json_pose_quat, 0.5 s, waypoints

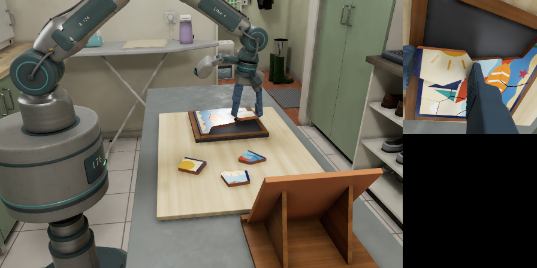R 612 150 923, -18 -5 -98, -95 -24 19, 69. Base. Camera 627 -900 1355, -12 89 -44, 99 12 -2
{"arm": {"position": [0.612, 0.150, 0.923], "rotation": [0.075, 0.786, -0.611, -0.058], "gripper": 0.069}, "base": [0.000, 0.000, 0.000]}

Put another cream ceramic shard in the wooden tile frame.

{"arm": {"position": [0.608, 0.153, 0.908], "rotation": [0.075, 0.788, -0.608, -0.058], "gripper": 0.063}}
